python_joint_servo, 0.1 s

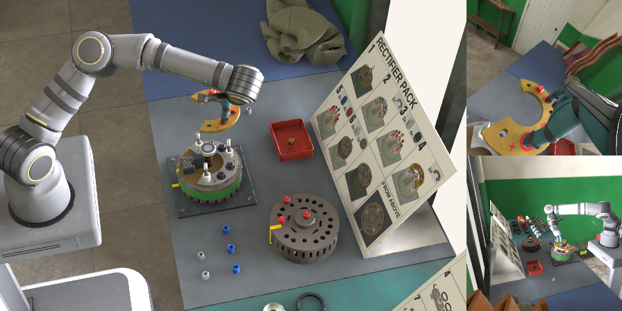R joints 142 -53 107 79 83 105 -103, 501 79 153, -19 5 -98, 22 98 1, 43, tips 13 2 105, 13 77 106, 5 37 53. Torso joints 494. Base. Camera 315 -1001 1279, 12 64 -76, 98 -21 -2
arm.servo_j([2.473, -0.923, 1.866, 1.372, 1.450, 1.838, -1.801])
arm.gripper.move(0.043)
arm.move_thumb(0.013, 0.002, 0.105)
arm.move_index(0.013, 0.077, 0.106)
arm.move_middle(0.005, 0.037, 0.053)
torso.move(0.494)
base.move(0.000, 0.000, 0.000)

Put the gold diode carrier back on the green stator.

arm.servo_j([2.489, -0.917, 1.859, 1.389, 1.434, 1.853, -1.830])
arm.gripper.move(0.028)
arm.move_thumb(0.014, 0.018, 0.105)
arm.move_index(0.014, 0.061, 0.106)
arm.move_middle(0.005, 0.037, 0.052)
